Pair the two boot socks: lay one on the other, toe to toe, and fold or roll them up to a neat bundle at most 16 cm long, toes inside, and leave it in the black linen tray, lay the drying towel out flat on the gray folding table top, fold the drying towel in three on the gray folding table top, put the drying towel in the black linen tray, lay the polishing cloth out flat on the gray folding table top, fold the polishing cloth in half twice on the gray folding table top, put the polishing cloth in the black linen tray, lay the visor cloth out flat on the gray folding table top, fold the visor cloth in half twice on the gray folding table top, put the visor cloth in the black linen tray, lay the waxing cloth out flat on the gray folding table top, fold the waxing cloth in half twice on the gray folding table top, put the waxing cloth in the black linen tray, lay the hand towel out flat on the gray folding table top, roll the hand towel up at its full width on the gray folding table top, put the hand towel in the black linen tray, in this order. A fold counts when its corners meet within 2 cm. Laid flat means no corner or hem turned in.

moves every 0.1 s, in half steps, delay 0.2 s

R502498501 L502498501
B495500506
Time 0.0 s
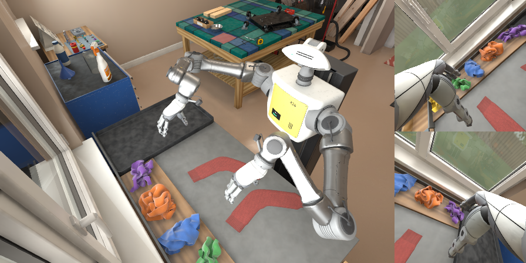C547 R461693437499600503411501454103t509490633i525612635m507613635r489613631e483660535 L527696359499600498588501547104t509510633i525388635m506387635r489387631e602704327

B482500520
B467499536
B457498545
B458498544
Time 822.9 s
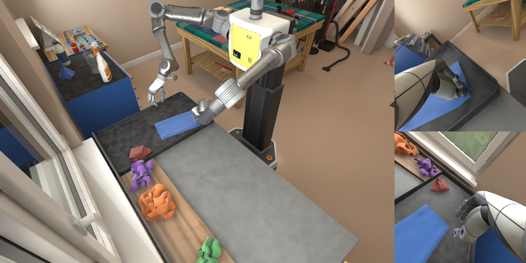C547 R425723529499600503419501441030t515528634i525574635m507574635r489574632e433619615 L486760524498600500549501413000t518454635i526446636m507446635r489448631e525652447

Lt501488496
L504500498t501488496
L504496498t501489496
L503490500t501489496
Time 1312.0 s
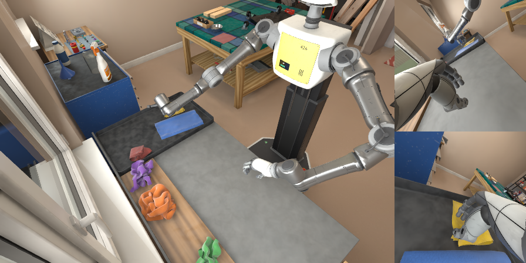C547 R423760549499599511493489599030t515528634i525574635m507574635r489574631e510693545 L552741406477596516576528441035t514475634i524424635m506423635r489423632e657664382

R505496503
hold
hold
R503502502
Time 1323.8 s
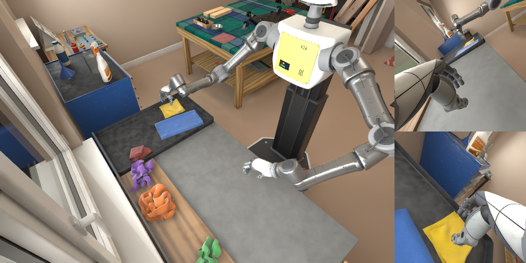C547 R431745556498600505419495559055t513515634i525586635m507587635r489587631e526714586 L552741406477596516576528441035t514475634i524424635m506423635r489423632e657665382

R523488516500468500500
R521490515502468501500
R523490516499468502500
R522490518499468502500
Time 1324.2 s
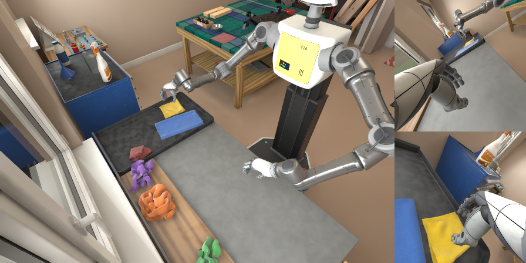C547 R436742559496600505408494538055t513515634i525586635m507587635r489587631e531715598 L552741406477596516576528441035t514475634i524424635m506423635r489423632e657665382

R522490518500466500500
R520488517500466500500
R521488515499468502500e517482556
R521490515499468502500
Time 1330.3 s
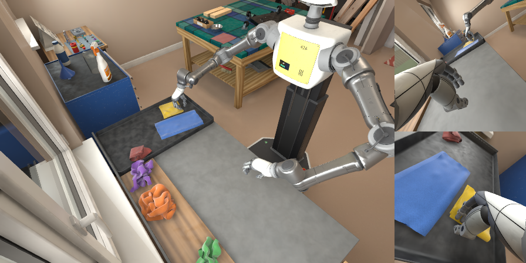C547 R456762563525596510414526456014t516535634i525566635m506566635r489567631e534702625 L552741406477596516576528441035t514475634i524424635m506423635r489423632e657665382

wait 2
R502486501
R500472500499500502500
R499460502497500508500
R498456506497500515500
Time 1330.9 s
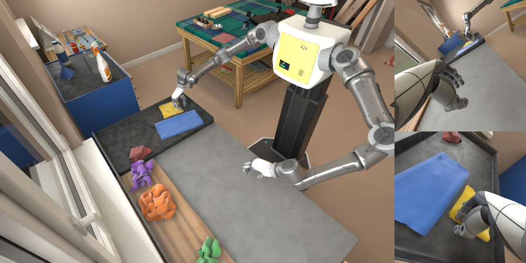C547 R456760563524597510414526456014t516535634i525566635m506566635r489567631e534702625 L552741406477596516576528441035t514475634i524424635m506423635r489423632e657665382

R494454515495498521500
R489456522493498524500
R488460524493500524500
R491460523493500524500
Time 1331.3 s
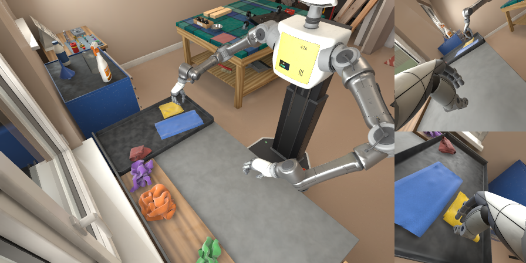C547 R454751564513599507412514454014t516535634i525566635m506566635r489567631e536700630 L552741406477596516576528441035t514475634i524424635m506423635r489423632e657665382

R493456520492502521500
R496452517492502519500
R496458512494502515500
R497468508495502511500
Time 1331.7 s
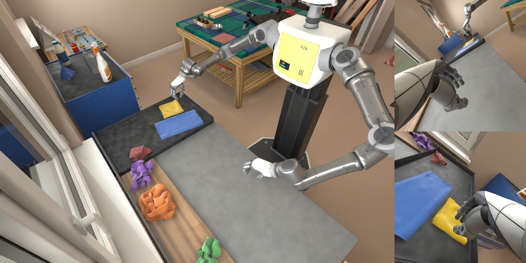C547 R451743568496600501411497455014t516535634i525566635m506566635r489567631e542700636 L552741406477596516576528441035t514475634i524424635m506423635r489423632e657665382

R499482504
hold
hold
hold
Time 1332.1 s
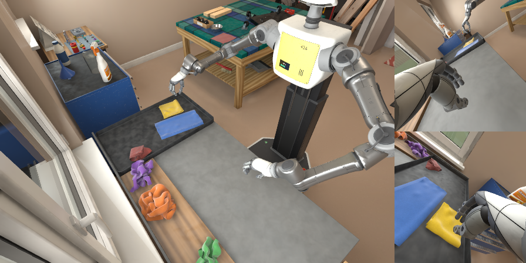C547 R450737570490599498411490456014t516535634i525566635m506566635r489567631e545699638 L552741406477596516576528441035t514475634i524424635m506423635r489423632e657665382

R509490487500498500500t499497500i500503500m500504500r500503500 L492490494498494499500t500498500i500502500m500503500r500502500
R515480472500496500500t499493500i500507500m500507500r500507500 L482480487498486496500t500493499i500503500m500501500
R524468456503494500500t499493500i500507500m500507500r500507500 L468470480499478494500t500499500i500501500
R529462445501492498500 L460466474497472493500t500498500i500501500m500501500
R534460438502490497500 L458462473496468492500t501490497i500506498m500504499
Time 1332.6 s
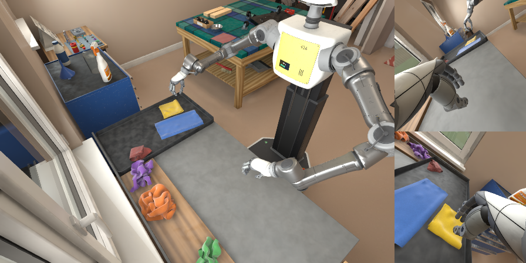C547 R451736567490599497411490455020t516532634i525569635m506569635r489569631e544699638 L550739404478596515579526444031t515472634i524426635m506425635r489425632e655663382

R535460436502490497500 L460460474496468492500t500501500i500501500m500501500
R538462436501490498500 L461462475496470492500
R539462434500490497500 L463468476496470492500m500499501
R537464433501490496500 L466472479494468491500
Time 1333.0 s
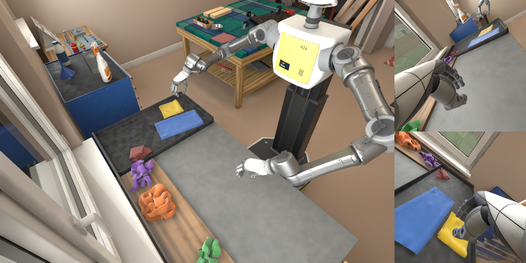C547 R458728554492600499414492449029t515528634i525573635m506574635r489574631e539698635 L541732398481598508590521462021t516466632i524430634m506427634r489425632e649652380

R534466434501492496500 L469478481494468491500
R536472435500492497500 L473482483496472492500
R538474436498492496500 L477486484497474493500
R539476437495496494500 L483488486499480494500
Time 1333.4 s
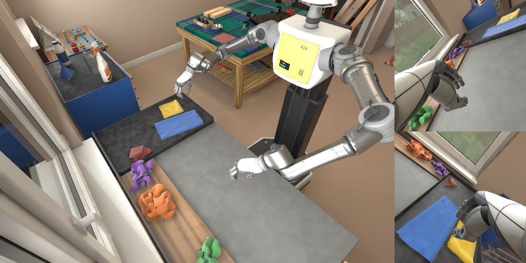C547 R466721540494600499418494443029t515528634i525573635m506574635r489574631e533698629 L533727393487599502598514484029t515472634i524427635m506426635r489425632e637637381

R539476437493498493500 L485490487498486496500
R541480438491500491500 L483494486498490496500
R542480437491500491500 L482494487500490497500
R543480435491498491500 L484494489500490497500
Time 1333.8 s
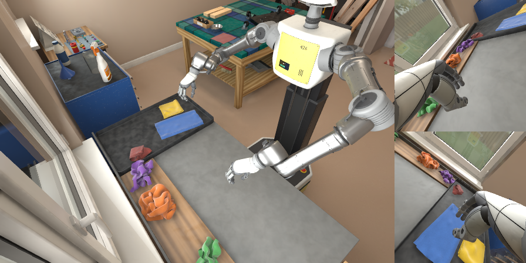C547 R474716527497600496419496441029t515528634i525573635m506574635r489574631e527700620 L529725390490600500600510499029t515472634i524427635m506426635r489425632e628628384

R543480435493498493500 L484494489500490497500
R543480435493500493500 L486494488500490497500
R543482435491500491500 L488494489500488497500
R544484433491500491500 L489494488498488499500
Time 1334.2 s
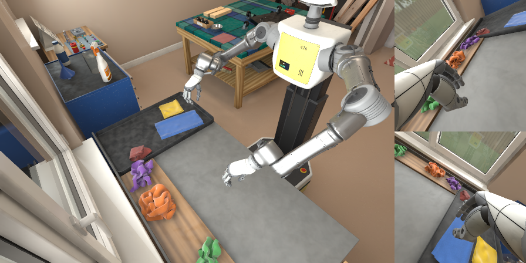C547 R482713515503600491419497441029t515528634i525573635m506574635r489574631e523703609 L525724387493600499600507505029t515472634i524427635m506426635r489425632e622625386

R544484433490500493500 L489496488498490499500
R543486432490498493500 L491496489500490497500
R541486431491498491500 L492496490500490497500
R543488432493500493500 L494496491500488497500
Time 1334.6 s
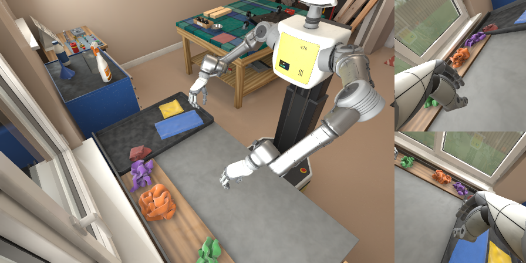C547 R492709499509598485419498441029t515528634i525573635m506574635r489574631e521707596 L522723384494600499599506514029t515472634i524427635m506426635r489425632e618622388

R544490433493500493500 L496496492500488497500
R547492433491500491500 L496496495500490497500
R548492436490500493500 L501496496500490497500
R538494449493500495500 L502496497500492497500
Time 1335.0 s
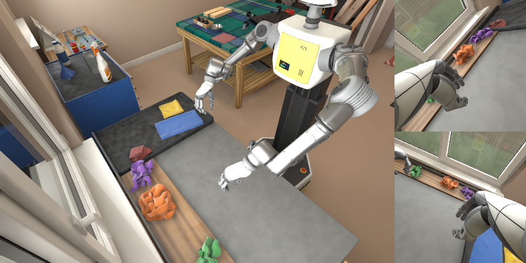C547 R501707484514597480419500441029t515528634i525573635m506574635r489574631e520710582 L520723381497600499597503522029t515472634i524427635m506426635r489425632e613619391

R526498462495498497500 L503496500498494499500
R514498480
R506500495498500499500
hold
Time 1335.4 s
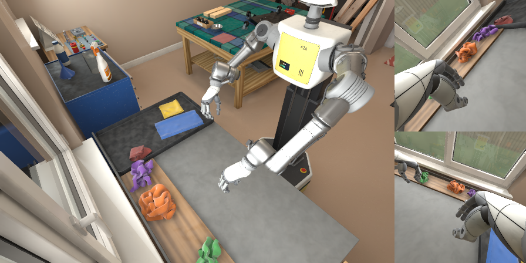C547 R509706472519595475420500441029t515528634i525573635m506574635r489574631e522712571 L520723380498600499596502528029t515472634i524427635m506426635r489425632e610616394

hold
R500498503
hold
hold
R502498504
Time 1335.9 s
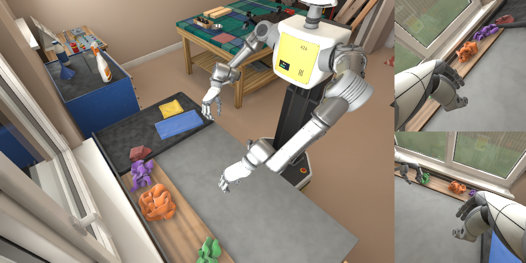C547 R510706471519595475420500441029t515528634i525573635m506574635r489574631e522712570 L520723380499600498596502528029t515472634i524427635m506426635r489425632e610616394

hold
R500498503
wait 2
B503500500
B510500500
B521500500
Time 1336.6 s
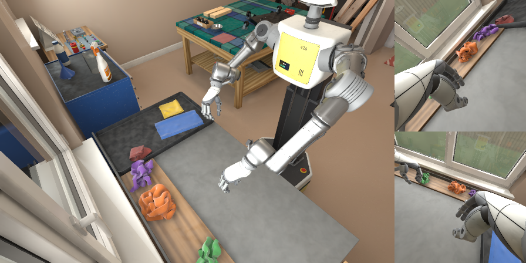C547 R510706471519595475420500441029t515528634i525573635m506574635r489574631e522712571 L520723380499600498596502528029t515472634i524427635m506426635r489425632e610616394

B532500500
B540500500
B544500500
B545500500
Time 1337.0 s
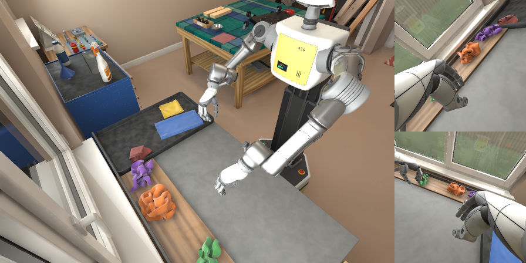C547 R504705467519595474420500441029t515528634i525573635m506574635r489574631e515712566 L514722376498600498596502529029t515472634i524427635m506426635r489425632e603616389

B542500500
B537500500
B529500500
B519500500
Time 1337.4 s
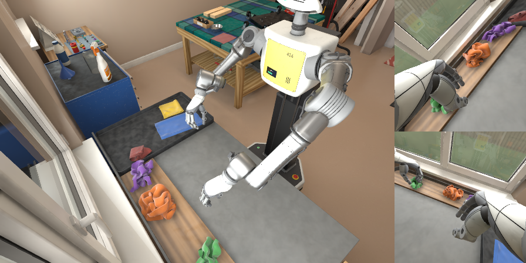C547 R488706455519595475420500441029t515528634i525573635m506574635r489574631e501712555 L498723364499600498596502528029t515472634i524427635m506426635r489425632e588616378

hold
hold
hold
hold
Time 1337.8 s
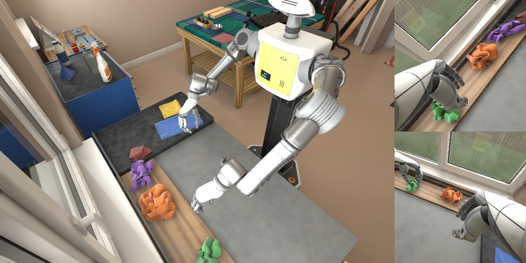C547 R481706450519595475420501441029t515528634i525573635m506574635r489574631e494712550 L491723359499600498596502528029t515472634i524427635m506426635r489425632e581615373

hold
hold
hold
hold
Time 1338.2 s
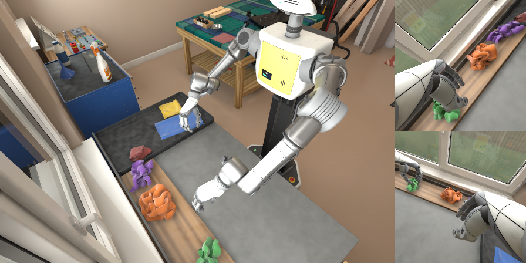C547 R482706451519595475420500441029t515528634i525573635m506574635r489574631e494712550 L492723360498600498596502528029t515472634i524427635m506426635r489425632e581616373

hold
hold
L501498498t500501500i500499500m500499500
L502500487499500502500t500502500i500497500m500498500r500498500
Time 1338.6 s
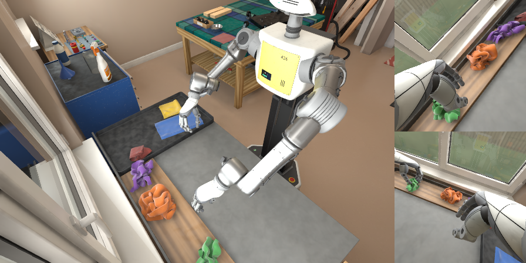C547 R482706451519595475420500441029t515528634i525573635m506574635r489574631e494712550 L492723360498600498596502528029t515472634i524427635m506426635r489425632e581616373

L503504471
L506510453499500504500
L507514441500500507500
L508520437499500509500
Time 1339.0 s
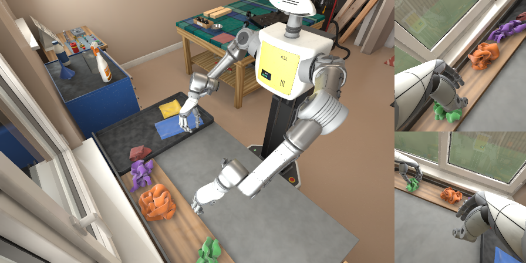C547 R481706451519595475420500441029t515528634i525573635m506574635r489574631e494712550 L492723357498600498596503528033t515474634i524425635m507425635r489424632e583618372

L505522440497500508500
L504526442497500508500
L502528445497500508500
L504534446498498510500
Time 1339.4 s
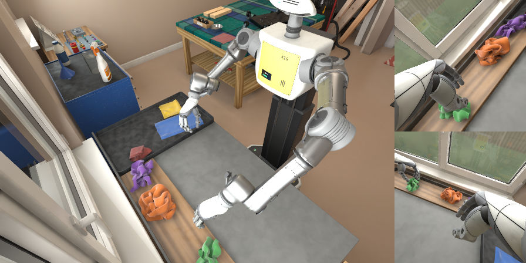C547 R482706451519595475420500441029t515528634i525573635m506574635r489574631e494712550 L493727344493600497596507528033t515474634i524424635m506424635r489423632e590630366

L500538451498498510500
L502536460497500508500
L500528473
L499514487498500503500
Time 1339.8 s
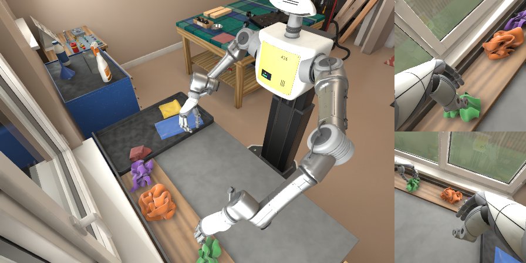C547 R482706451519595475420500441029t515528634i525573635m506574635r489574631e494712550 L493735332488599496595513529034t515474634i524424635m506424635r489423632e595647365

hold
hold
hold
L502498504
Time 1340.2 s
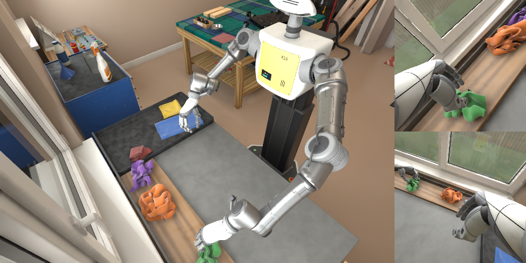C547 R482706451519595475420500441029t515528634i525573635m506574635r489574631e494712550 L493739327486599495595515528034t515474634i524424635m506424635r489423632e595655365

hold
L500500503
L498504503
L498508503
L499510502
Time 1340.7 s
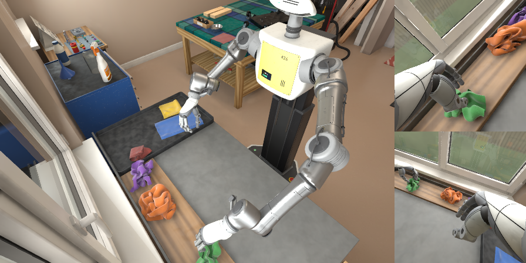C547 R482706451519595475420500441029t515528634i525573635m506574635r489574631e494712550 L493739327486599494595515528034t515474634i524424635m506424635r489423632e595655365

L500508500
L499506502
L499508502
L500510503
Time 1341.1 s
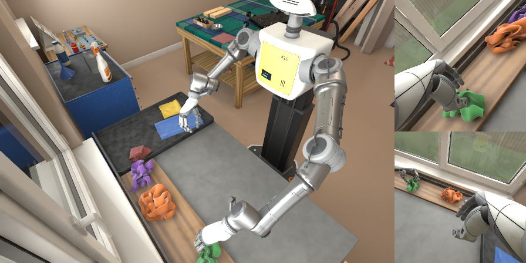C547 R482706451519595475420500441029t515528634i525573635m506574635r489574631e494712550 L492741327486599495595515528034t515474634i524424635m506424635r489423632e594657366

L500510503
L499508502
L499508502
L499508502
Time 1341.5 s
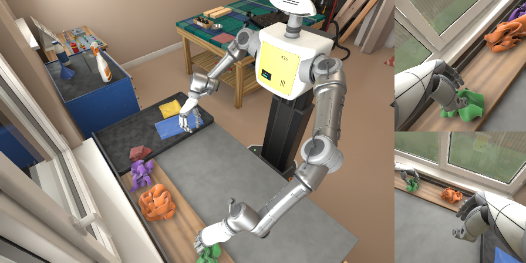C547 R482706451519595475420500441029t515528634i525573635m506574635r489574631e494712550 L492744327486599495595515528034t515474634i524424635m506424635r489423632e593660367

L499508502
L499510502
L499510502
L500508500
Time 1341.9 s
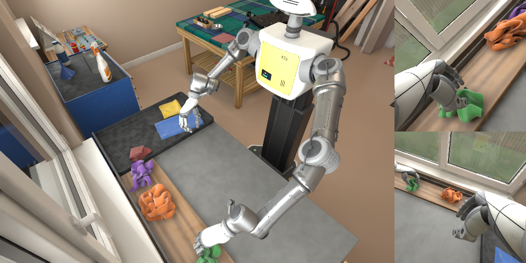C547 R482706451519595475420500441029t515528634i525573635m506574635r489574631e494712550 L491746327486599495595515528034t515474634i524424635m506424635r489423632e592663368

L499506502
L500508503
L500504503
hold
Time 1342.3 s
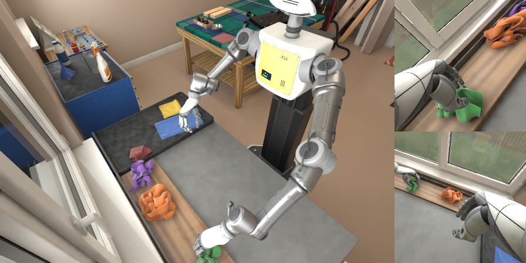C547 R482706451519595475420500441029t515528634i525573635m506574635r489574631e494712550 L491749326486599495595515528034t515474634i524424635m506424635r489423632e591666370

hold
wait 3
L502496504
hold
hold
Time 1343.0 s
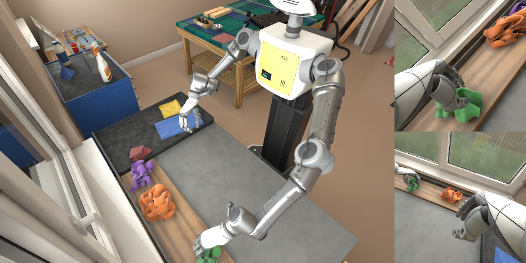C547 R482706451519595475420500441029t515528634i525573635m506574635r489574631e494712550 L491750326486599495595515528034t515474634i524424635m506424635r489423632e591667370

hold
L500496503t500497500i500503500m500504500r500504500
Lt501496500i500504500m500505500r500506500
Li500504500m500505500
Lt501497500i500504500m500505500r500506500
Lt500497500i500504500m500505500r500506500
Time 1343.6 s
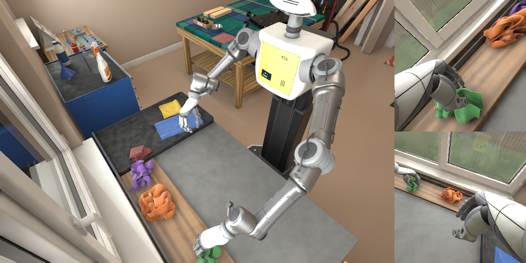C547 R482706451519595475420500441029t515528634i525573635m506574635r489574631e494712550 L491749326486599495595515528029t515472634i524426635m506427635r489427632e591667370

Li500504500m500505500r500506500
Lt500497501i500504500m500505500r500506500
Lt500497500i500504500m500505500r500506500
Lt501496500i500504500m500505500r500506500
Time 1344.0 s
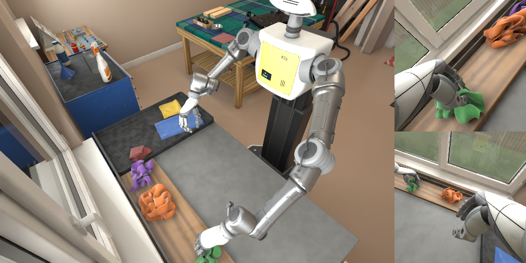C547 R482706451519595475420500441029t515528634i525573635m506574635r489574631e494712550 L491749326486599495595515528020t515469634i524431635m506434636r489434632e591667370

Lt501495500i500505500m500506500r500506500
Li500505500m500506500r500506500
Lt501496500i500505500m500506500r500506500
Lt501495500i500505500m500506500r500506499
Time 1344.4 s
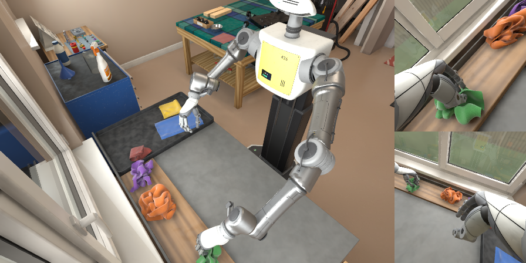C547 R482706451519595475420500441029t515528634i525573635m506574635r489574631e494712550 L491749326486599495595515528010t516464634i524436635m506440636r489441632e591667370

Lt501495500i500505500m500506500
Lt501495500i500505500
Lt501494500i500506500m500503499
Lt501492499i500506498
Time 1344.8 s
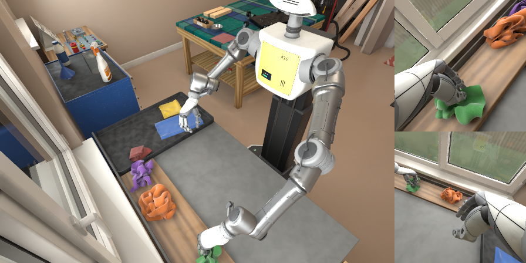C547 R482706451519595475420500441029t515528634i525573635m506574635r489574631e494712550 L491749326486599495595515528000t517460635i525442636m507446636r489448631e591667370

Lt501493498i499504499m500504498
Lt502487496i499506498m499505497
Lt502484495i498507498m499506497
Lt502484495
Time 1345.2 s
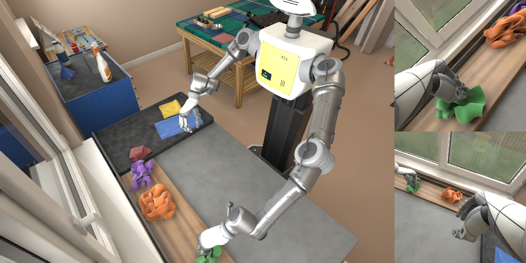C547 R482706451519595475420500441029t515528634i525573635m506574635r489574631e494712550 L491749326486599495595515528000t517460636i525446636m507447637r489449631e591667370

Lt502484495
Lt502485495
Lt502485495
Lt502485495
Lt502480493i498510496m500507496
Lt503478492i497511495
Lt503478492
Lt503478492
Lt503478492
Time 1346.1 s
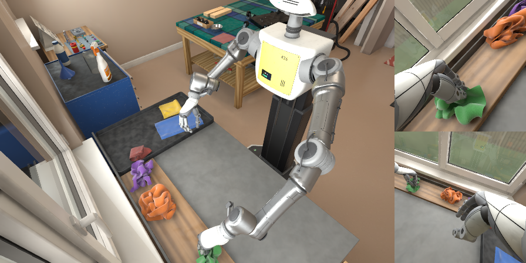C547 R482706451519595475420500441029t515528634i525573635m506574635r489574631e494712550 L491749326486599495595515528000t517459635i526446636m507447637r489449631e591667370

Lt503478492m498508496
Lt503478492
Lt502478492
L502496504t502479492e490494503
Lt502479492e486484502
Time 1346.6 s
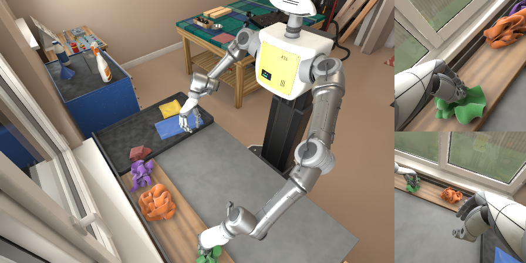C547 R482706451519595475420500441029t515528634i525573635m506574635r489574631e494712550 L491749326486599495595515528000t517458635i525445636m506447636r489449631e591667370

Lt502479492e483484503
Lt502479492e483486503
Lt502479492e483486503
Lt502479492e485486504
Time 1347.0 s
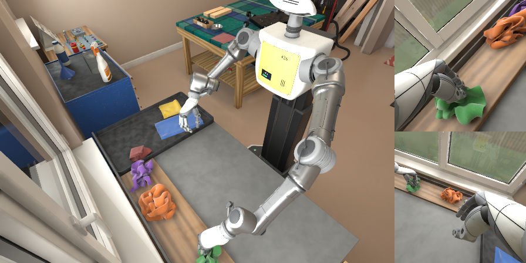C547 R482706451519595475420500441029t515528634i525573635m506574635r489574631e494712550 L491749327485599495595515528000t517458635i525445636m506447636r489449631e590663369

Lt502479492e484488506
Lt502479492e484488506
Lt502479492
Lt502479492e484490506
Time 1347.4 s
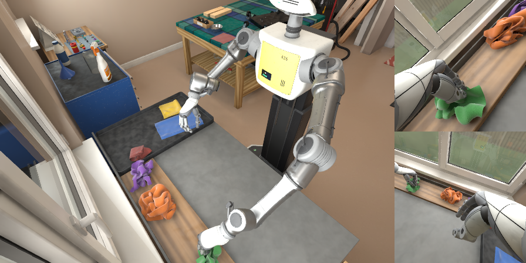C547 R482706451519595475420500441029t515528634i525573635m506574635r489574631e494712550 L491749326485599495595516528000t517458635i525445636m506447636r489449631e588660369

Lt502479492
L502498504t502479492e483490507
Lt502479492
L504492505t502479492
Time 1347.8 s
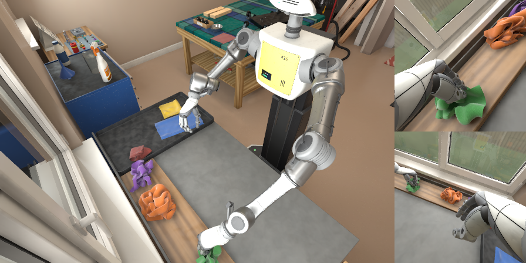C547 R482706451519595475420500441029t515528634i525573635m506574635r489574631e494712550 L491749326485599495595516528000t517458635i525445636m506447636r489449631e587657369

L504478505t502479492i497513495
L504460508500500497500t502479492
L507440507501500496500t502479492e490434498
R500498503498500499500e501498498 L510428510502498494500t502479492e504434491
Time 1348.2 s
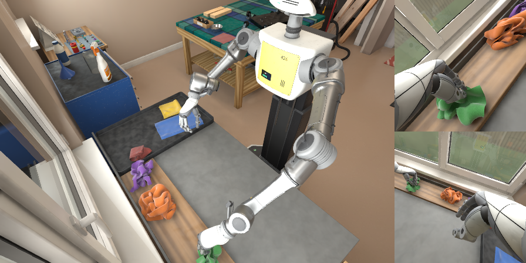C547 R482706451519595475420500441029t515528634i525573635m506574635r489574631e494712550 L491747326486599495595515528000t517458635i525445636m506447636r489449631e587655369

R499500504497500498500e502500501 L511426512t502479492e518446488
R501502506493500495500e502502504 L517432517505498493500t502479492e526450487
R501502506490500493500 L516434519505496493500t502479492e528454488
R497504508487500494500e512506511 L511434522505496493500t502479492e530458489
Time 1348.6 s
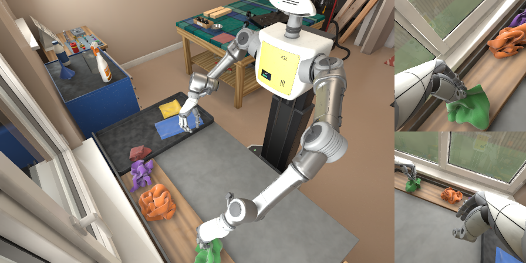C547 R481706451520594474420501440029t515528634i525573635m506574635r489574631e494713551 L492732328488599494595513529000t517458635i525445636m506447636r489449631e590643366

R497506508486500492500 L508432527505496493500t502479492e488422511
R498510510487500491500 L509432533505496493500t502479492e467388526
R495510511487500491500 L510430539502494494500t502479492e470382533
R496512509487500491500 L513436541500494493500t502479492e541468490
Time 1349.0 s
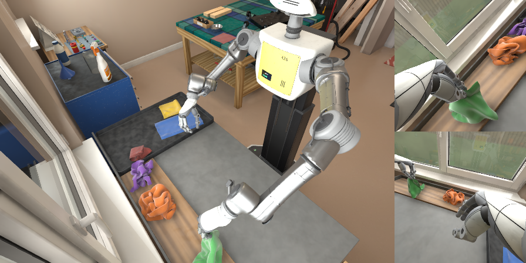C547 R481707451526590466420500440029t515528634i525573635m506574635r489574631e497715555 L493719332491600496594510532000t517458635i525445636m506447636r489449631e592630365

R499512509487500491500e528520515 L512438542500494493500t502479492e584546461
R500512507489500492500 L524444553505496486500t502479492
R499510504489502492500 L527434558504498488500t502479492
R497510508490502493500 L513434551501496496500t502479492
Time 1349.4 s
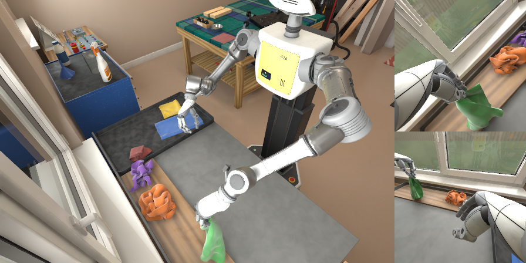C547 R480710453532585458420501440029t515528634i525573635m506574635r489574631e502719560 L493706339492600496592509537000t517458635i525445636m506447636r489449631e597620365

R493512510490500493500 L507440549501492498500t502479492
R491516509490500493500 L507440549502492497500t502479492e503460510
R494516505489500495500 L509442546501492496500t502479492
R495516504490500493500 L509442546500492497500t502479492
